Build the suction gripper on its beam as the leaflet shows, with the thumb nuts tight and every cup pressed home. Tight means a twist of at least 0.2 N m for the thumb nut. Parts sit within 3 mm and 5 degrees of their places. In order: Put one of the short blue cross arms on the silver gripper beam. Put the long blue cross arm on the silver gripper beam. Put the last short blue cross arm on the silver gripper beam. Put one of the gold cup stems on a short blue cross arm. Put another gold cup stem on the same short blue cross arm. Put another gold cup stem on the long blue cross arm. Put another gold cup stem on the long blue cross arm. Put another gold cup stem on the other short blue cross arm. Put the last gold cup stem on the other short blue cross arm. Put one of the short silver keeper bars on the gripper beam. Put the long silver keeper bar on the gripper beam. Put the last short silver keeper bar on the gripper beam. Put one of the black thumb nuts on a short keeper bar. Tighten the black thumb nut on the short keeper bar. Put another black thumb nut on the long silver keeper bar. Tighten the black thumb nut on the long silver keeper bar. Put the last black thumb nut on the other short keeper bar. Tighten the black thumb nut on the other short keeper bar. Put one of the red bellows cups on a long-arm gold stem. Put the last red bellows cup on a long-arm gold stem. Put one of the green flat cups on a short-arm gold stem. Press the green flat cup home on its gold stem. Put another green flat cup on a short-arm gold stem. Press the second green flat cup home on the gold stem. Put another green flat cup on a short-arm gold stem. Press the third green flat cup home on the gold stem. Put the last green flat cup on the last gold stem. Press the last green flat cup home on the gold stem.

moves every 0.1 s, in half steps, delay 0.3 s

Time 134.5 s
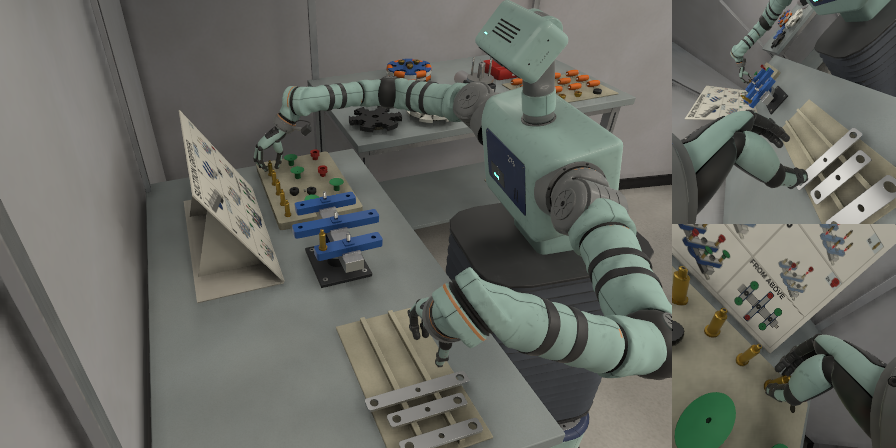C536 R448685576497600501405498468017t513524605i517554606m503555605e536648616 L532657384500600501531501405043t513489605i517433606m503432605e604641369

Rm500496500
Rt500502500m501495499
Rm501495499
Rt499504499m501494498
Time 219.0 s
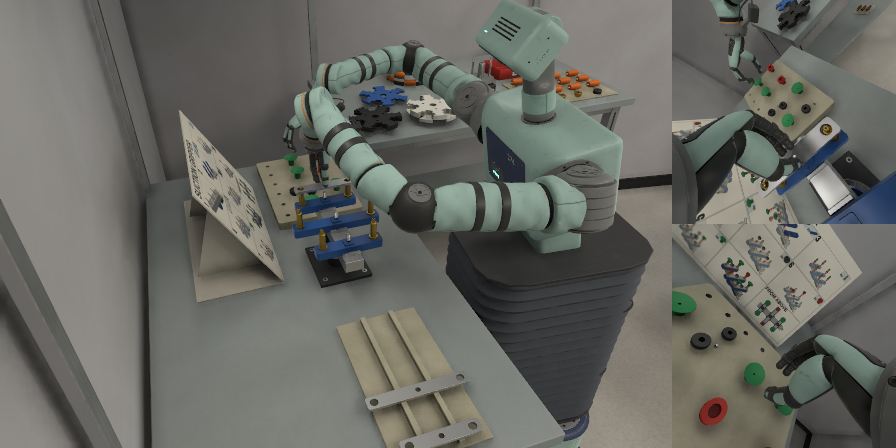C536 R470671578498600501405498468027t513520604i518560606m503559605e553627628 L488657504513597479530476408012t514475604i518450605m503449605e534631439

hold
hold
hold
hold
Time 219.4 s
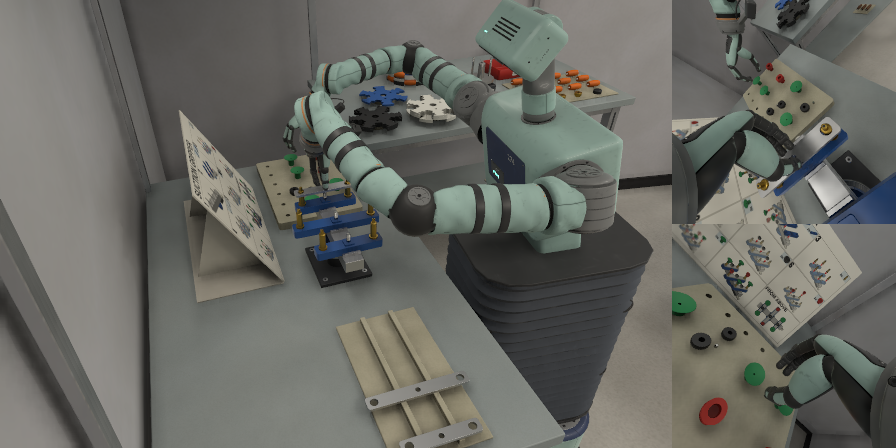C536 R470671578498600501405498468027t513520604i518560606m503559605e553627628 L488658504513597479530476408012t514474604i518450605m503449605e534633439

L504500496504498498500
L504502496506496498500
L504504496
L504506498
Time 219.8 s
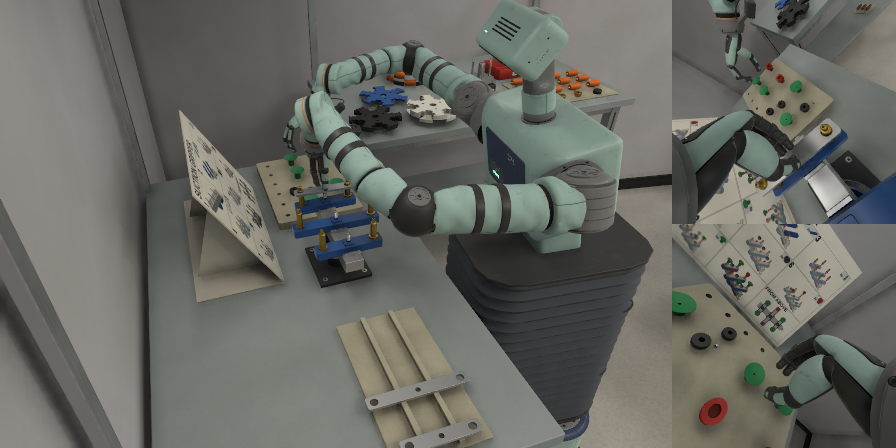C536 R470671578498600501405498468027t513520604i518560606m503559605e553627628 L488659504513597479531476408013t513474604i517449605m503448605e534633438

L504508498502500500500i500509496m501506498
L504506498
L502504498
L502502498
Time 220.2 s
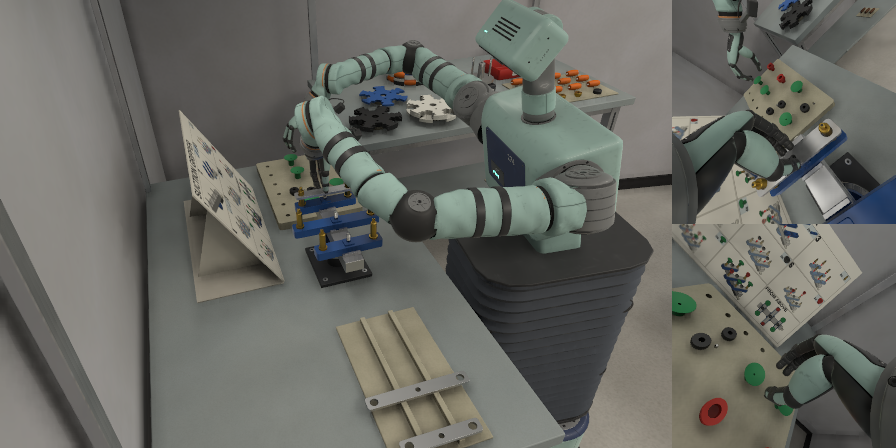C536 R470671578498600501405498468027t513520604i518560606m503559605e553627628 L488660504514597481532478408013t513474604i517449605m503448605e534635437

hold
hold
hold
Lt502486495i500506498m500504498
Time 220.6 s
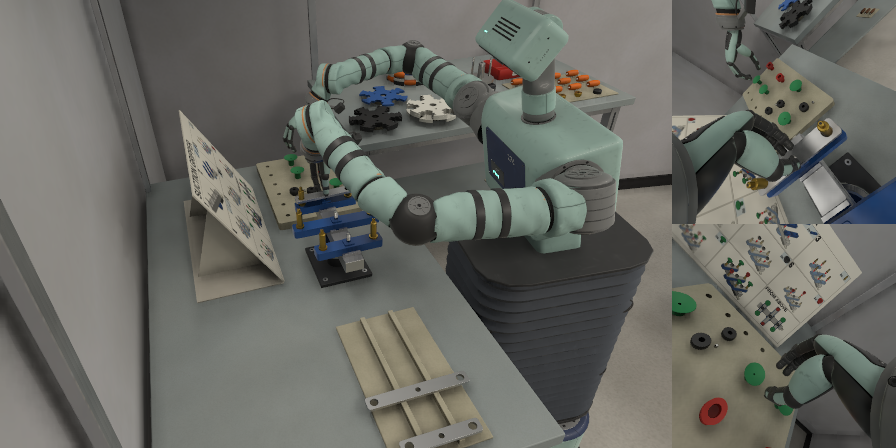C536 R470671578498600501405498468027t513520604i518560606m503559605e553627628 L489662504514597482532479408012t513474604i517450605m504448605e534636437

Lt501495499i500502500m500502500
Lt500501500i500499500m500499500
Lt500501500i500499500m500499500
Lt500502500i500498500m500498500
Lt500503500i500497500m500497500
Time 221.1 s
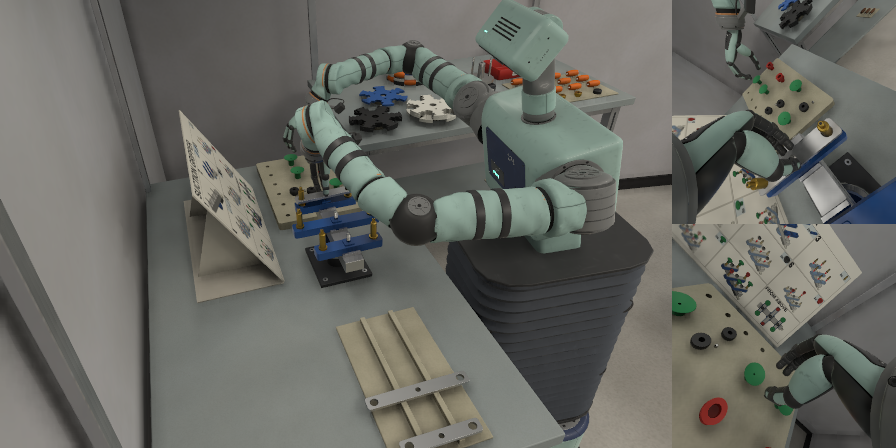C536 R470671578498600501405498468027t513520604i518560606m503559605e553627628 L489662504514597482532478408013t513474604i518449605m504448605e534636437

Lt500506500i500494500m500493500
Lt500509500i500490500m500490499
hold
hold
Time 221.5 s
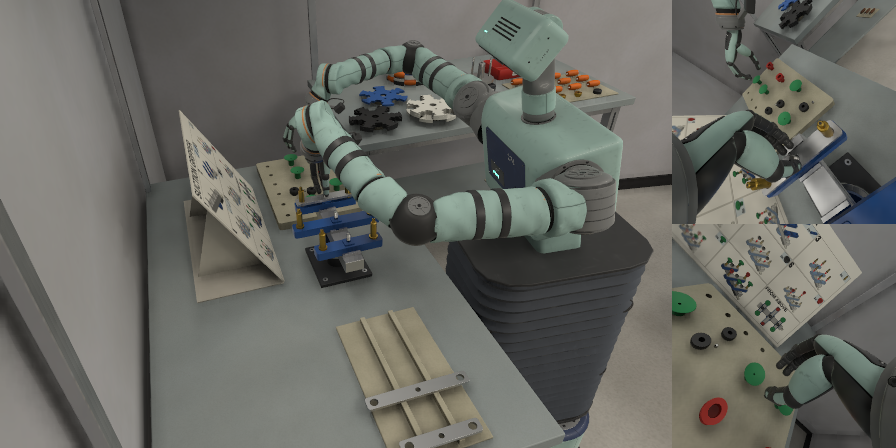C536 R470671578498600501405498468027t513520604i518560606m503559605e553627628 L489662504514597482532479408017t513476604i518447605m504446606e534636437

hold
Li500499500
hold
hold
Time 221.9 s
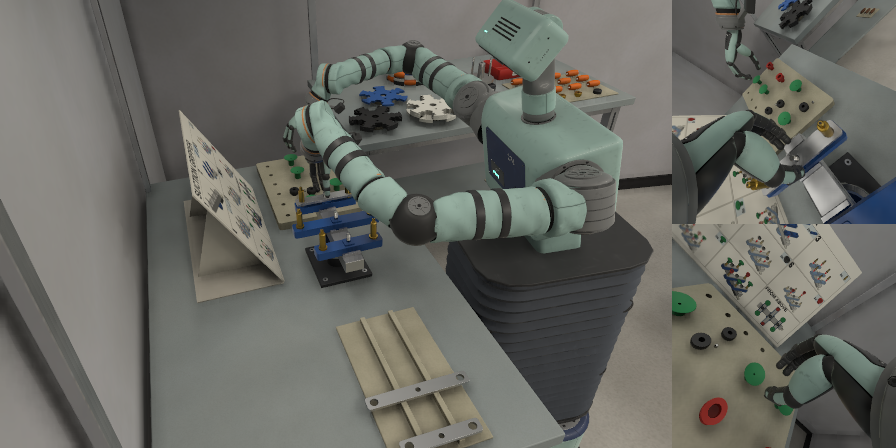C536 R470671578498600501405498468027t513520604i518560606m503559605e553627628 L489662504514597482532479408036t512485604i518437605m504436605e534636437

L504492500
L504484500
L504468498
L504454498
L502444500
L504438496
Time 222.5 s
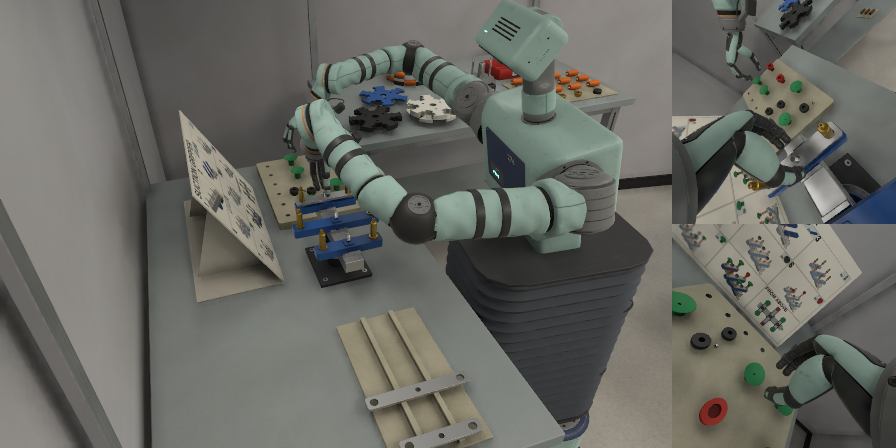C536 R470671578498600501405498468027t513520604i518560606m503559605e553627628 L489661504514597482532479408036t512485604i518437605m504436605e534635437

L511440478
L519448455504500502500
L526470429506500504500e510510432
L532492409508500506500
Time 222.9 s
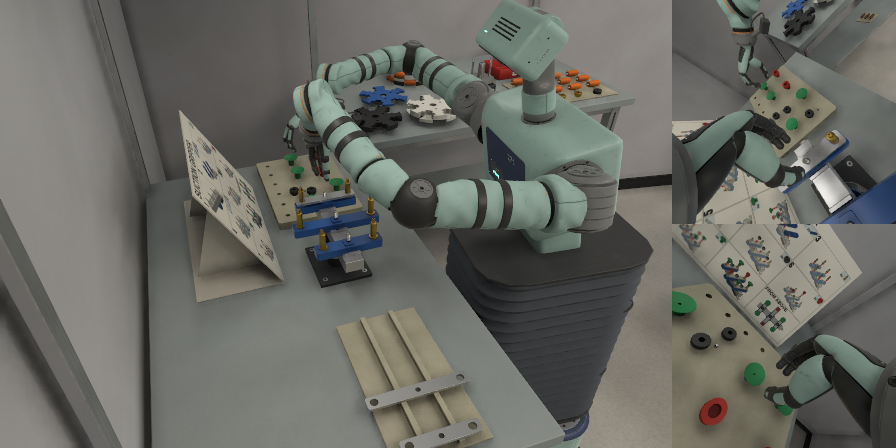C536 R470671578498600501405498468027t513520604i518560606m503559605e553627628 L489648503514597482532479408036t512485604i518437605m504436605e534626437

L535502403510502506500
L535502403508502504500
L538502405508502504500
L540502407508500504500
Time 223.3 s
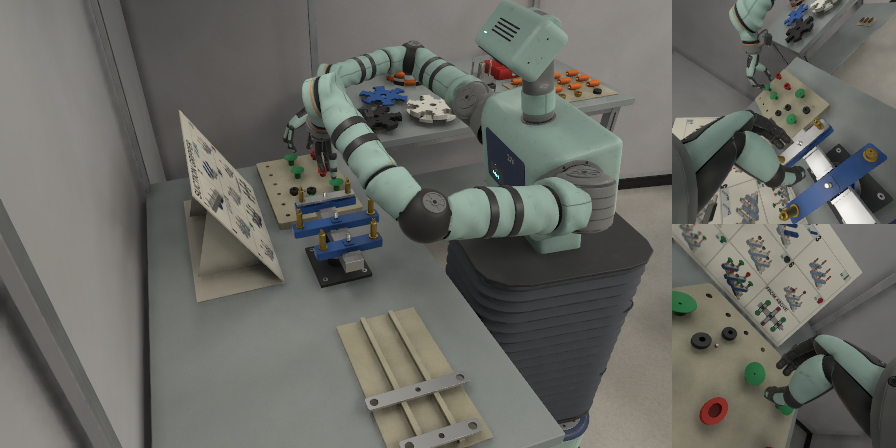C536 R470671578498600501405498468027t513520604i518560606m503559605e553628628 L493643490511599487533484407036t513485604i518437605m504436605e537628423

L538504405508500504500
L538504405508502504500e556532430
L537504403508502504500
L537506403508502504500
